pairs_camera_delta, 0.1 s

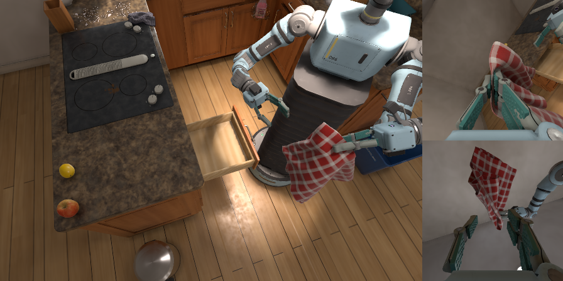R 222 -82 784, 46 70 -54, 84 -54 1, 60. L 333 16 597, -94 23 27, 20 -27 94, 3. Camera 1970, 0 -44 -90

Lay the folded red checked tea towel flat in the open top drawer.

R: position x=+4 y=-4 z=-17 rotation rx=-0.9 ry=-5.9 rz=+4.0 | L: position x=+0 y=+0 z=+0 rotation rx=+0.0 ry=+0.0 rz=+0.0 grip=-3
